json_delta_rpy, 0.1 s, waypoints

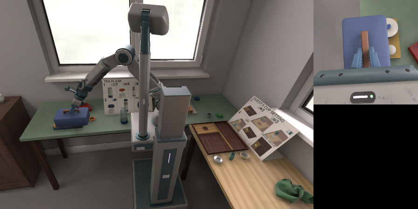R 163 620 199, -2 55 -84, 100 4 0, 15. Base. Camera -834 230 917, 81 -16 -56, -15 -99 7

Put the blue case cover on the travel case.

{"arm": {"position": {"x": -6.8, "y": 9.0, "z": -5.7}, "rotation": {"roll": -0.1, "pitch": 0.1, "yaw": 0.2}, "grip": 0.07}, "base": {"forward": 0.0, "left": 0.1, "turn_left": 0.0}}
